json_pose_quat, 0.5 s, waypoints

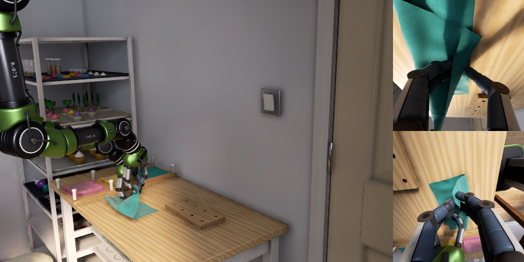R 481 -102 889, -6 5 -100, -100 2 6, 0, tips 0 -8 146, 12 3 148, -12 3 148. L 528 20 806, -1 -27 -96, 100 -5 1, 24, tips 0 21 145, 12 -20 146, -12 -20 146. Base. Camera -136 -1302 1383, 59 78 -21, 80 -61 -3
{"right": {"position": [0.481, -0.102, 0.889], "rotation": [0.002, 0.698, -0.715, -0.039], "gripper": 0.000, "thumb": [0.000, -0.008, 0.146], "index": [0.012, 0.003, 0.148], "middle": [-0.012, 0.003, 0.148]}, "left": {"position": [0.528, 0.020, 0.806], "rotation": [0.098, 0.719, 0.681, -0.096], "gripper": 0.024, "thumb": [0.000, 0.021, 0.145], "index": [0.012, -0.020, 0.146], "middle": [-0.012, -0.020, 0.146]}, "base": [0.000, 0.000, 0.000]}

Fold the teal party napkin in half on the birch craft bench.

{"right": {"thumb": [0.000, 0.004, 0.141], "index": [0.012, -0.007, 0.143], "middle": [-0.012, -0.006, 0.143]}, "left": {"position": [0.546, 0.021, 0.807], "rotation": [0.101, 0.719, 0.681, -0.095]}}
